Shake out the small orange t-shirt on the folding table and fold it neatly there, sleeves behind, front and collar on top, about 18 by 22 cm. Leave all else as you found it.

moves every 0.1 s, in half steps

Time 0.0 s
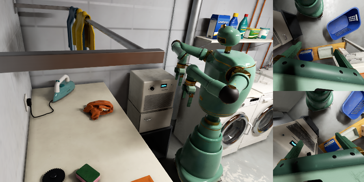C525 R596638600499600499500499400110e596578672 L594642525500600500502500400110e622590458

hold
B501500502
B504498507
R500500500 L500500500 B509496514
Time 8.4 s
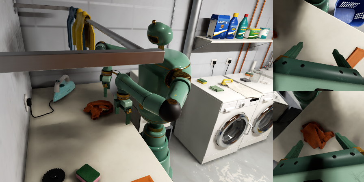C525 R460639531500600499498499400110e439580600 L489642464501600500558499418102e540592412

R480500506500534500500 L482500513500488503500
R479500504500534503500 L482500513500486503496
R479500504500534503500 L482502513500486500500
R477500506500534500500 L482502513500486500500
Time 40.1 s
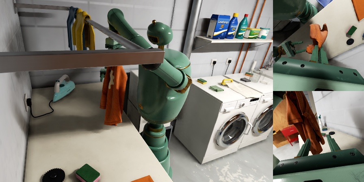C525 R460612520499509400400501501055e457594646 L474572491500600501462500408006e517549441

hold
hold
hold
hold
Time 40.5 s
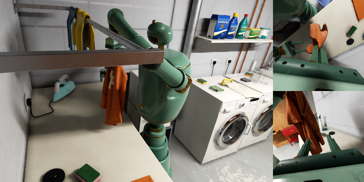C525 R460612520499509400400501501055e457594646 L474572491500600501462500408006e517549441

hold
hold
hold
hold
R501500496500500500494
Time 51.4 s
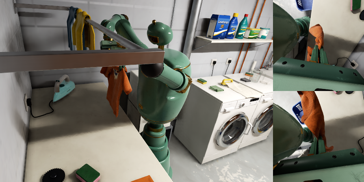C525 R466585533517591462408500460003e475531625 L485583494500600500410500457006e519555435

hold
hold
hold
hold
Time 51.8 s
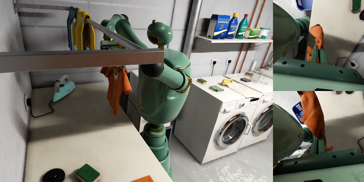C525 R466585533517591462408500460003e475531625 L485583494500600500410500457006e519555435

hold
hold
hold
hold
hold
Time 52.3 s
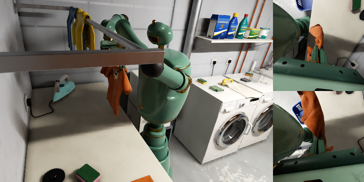C525 R466585533517591462408500460003e475531625 L485583494500600500410500457006e519555435

R473422484501498501500e477508480 L477424486
R449358471e459512456 L459360473
R463394480e470506462 L472392480
R494476497e482510493 L497472497e515474513
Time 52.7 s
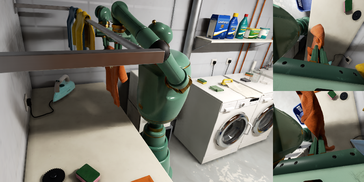C525 R459566529517591462409500459003e469532618 L479564490500600500410500457006e525540442

R534566517e472544537 L537566517e492536466
R563632533 L569634533e472590440
R558616530 L563618530e471586453
R530552516 L532552513
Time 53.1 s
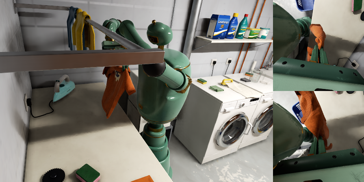C525 R469587534516591462409499459003e465541628 L490585495499600499410499457006e521553434

R487466493 L487464493
R446384469 L441384474
R438364463 L429366469
R466420480 L460420480
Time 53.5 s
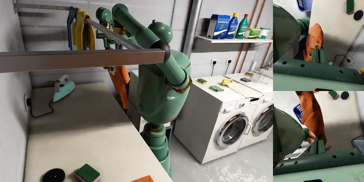C525 R459566529517591463409500459003e465536619 L479564490501600501410501457006e525541441

R504504501 L504504501497500503500
R547592524e496530549 L547596524
R572644539e493544566 L572646536
R555604530 L555606527
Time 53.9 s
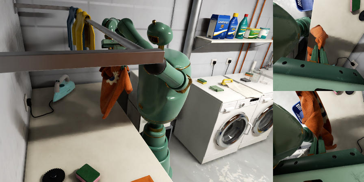C525 R469586534516591462409499459003e465541626 L489585495499600499410499457006e521551435

R520530511 L520530509
R473438487 L472438489
R434362467 L432366471
R438368469e514454438 L436372473
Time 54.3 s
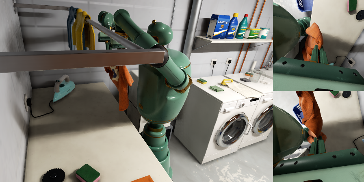C525 R461569530517591462409500459003e465538622 L481568492501600500410501457006e523544439

R472436483 L469436486
R514524506 L514524506
R554608531 L558608521
R571642543e491548571 L575640527
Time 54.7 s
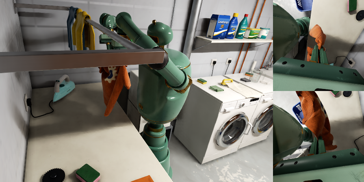C525 R467580533516591462409499459003e465539624 L486579494499600499410499457006e523546437

R549592530 L552590519
R520528511 L521528507
hold
hold
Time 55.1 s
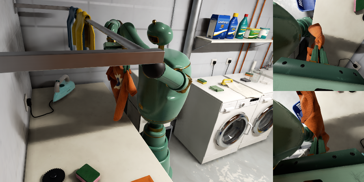C525 R471588536517591462409500459003e464543629 L491587496500600500410500457006e520555433

hold
hold
hold
hold
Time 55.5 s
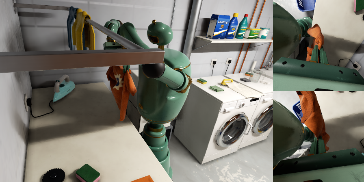C525 R471588536517591462409500459003e464543629 L491587496500600499410500457006e520555433

hold
hold
hold
hold
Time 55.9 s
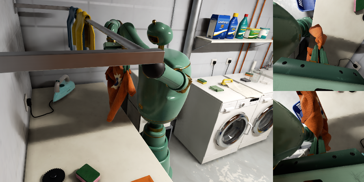C525 R471588536517591462409500459003e464543629 L491587496500600499410500457006e520555433

hold
R501500501
hold
hold
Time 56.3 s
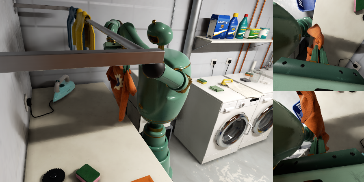C525 R471588536517591462409500459003e464543629 L491587496500600499410500457006e520555433

hold
hold
hold
hold
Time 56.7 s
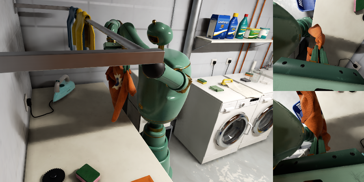C525 R471588536517591462409500459003e464543629 L491587496500600499410500457006e520555433

hold
hold
hold
hold
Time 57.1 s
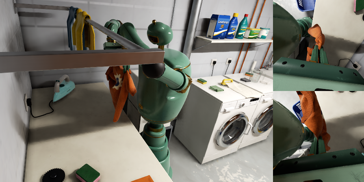C525 R471588536517591462409500459003e464543629 L491587496500600499410500457006e520555433

hold
hold
hold
hold
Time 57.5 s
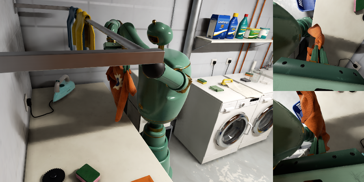C525 R471588536517591462409500459003e464543629 L491587496500600499410500457006e520555433

hold
hold
hold
hold
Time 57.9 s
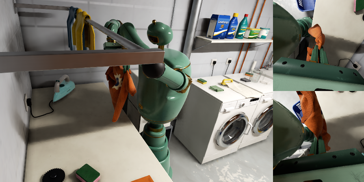C525 R471588536517591462409500459003e464543629 L491587496500600499410500457006e520555433

hold
hold
hold
hold
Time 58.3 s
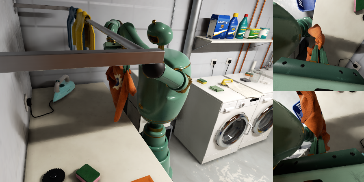C525 R471588536517591462409500459003e464543629 L491587496500600499410500457006e520555433

hold
hold
hold
hold
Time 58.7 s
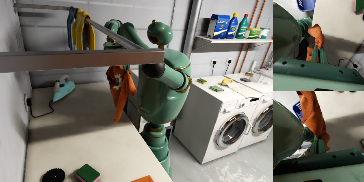C525 R471588536517591462409500459003e464543629 L491587496500600499410500457006e520555433

hold
hold
hold
hold
hold
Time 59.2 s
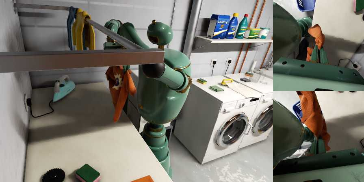C525 R471588536517591462409500459003e464543629 L491587496500600499410500457006e520555433

R506500503 L504502501
R525510511e496516513 L521510510
R548520520e496522521 L538520519501500501500
R554526526 L547526524
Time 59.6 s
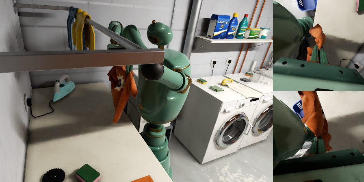C525 R477591539516591462409499459003e464545631 L496590498499600500410499457006e519557433

R548528523 L545528523e480526503
R523534511499500501500 L521534510499500501500e482528501
R494538497499502504500 L494538497497500503500
R482542490500502506500 L482542490499500504500
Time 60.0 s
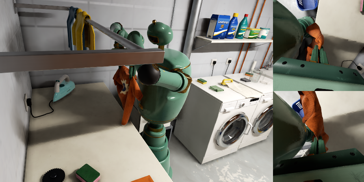C525 R480599540514591462408497460003e464547634 L499598500497600499410497457006e516563432

R480542489499502507500 L477544489497500506500
R477538489497502508500 L477542489496502507500
R475536489497502508500 L475538489497500508500
R470536487497500508500 L469534486497500508500
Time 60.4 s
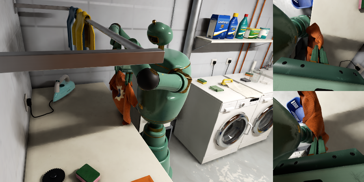C525 R475608537509591460408492461003e461549631 L493607497492600497410492457006e516568430

R468534484500500508500 L468530484496500507500
R468530484500502508500e492496483 L469528486496500507500
R466530486497504508500e494496486 L472530486497500508500
R468528487497502508500e490502487 L469530486496500510500
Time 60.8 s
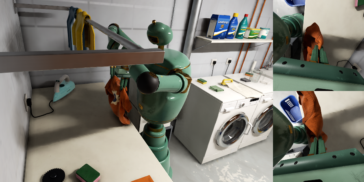C525 R468615534503591459408486462003e458549628 L486614494487599494411486457006e516571429

R468528487497502508500 L468530484496500510500
R468530487499502510500 L468530484497500508500
R468530487499502510500 L469530483496500507500
R468530487497502508500 L469530483496500507500
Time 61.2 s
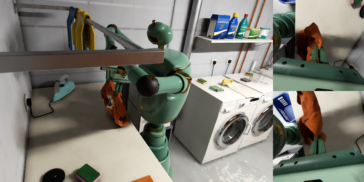C525 R461621531498591458409481463003e456550624 L480620491482598492411480458006e516574428

R466530486497502508500 L466530483497500508500
R465532484499502507500 L465534481497500506500
R463536486500502506500 L465538479497500506500
R462540484 L462542481
